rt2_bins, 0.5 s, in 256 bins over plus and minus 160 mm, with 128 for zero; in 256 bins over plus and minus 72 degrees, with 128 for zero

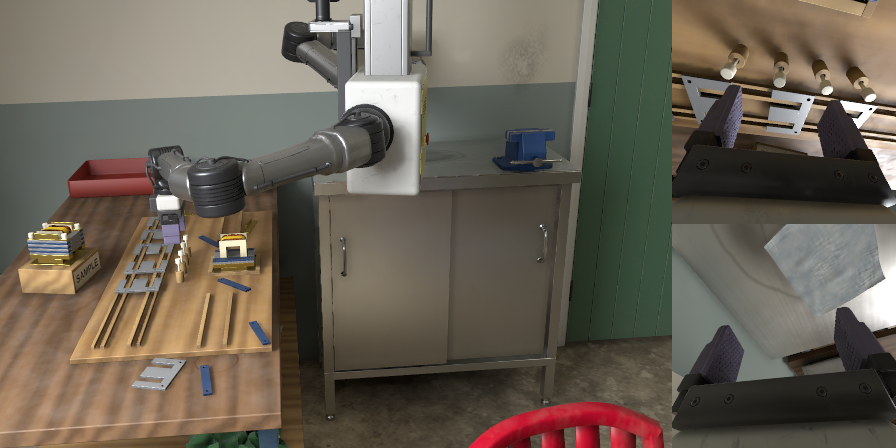R 48 -623 283, 0 0 -100, 0 100 0, 94. L 488 267 101, -1 0 -100, -25 97 0, 78. Base. Camera -167 1787 703, 16 -92 -35, -99 -16 -2

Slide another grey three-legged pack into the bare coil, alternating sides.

0 128 128 128 128 128 128 0 210 90 112 128 128 128 43 128 128 128
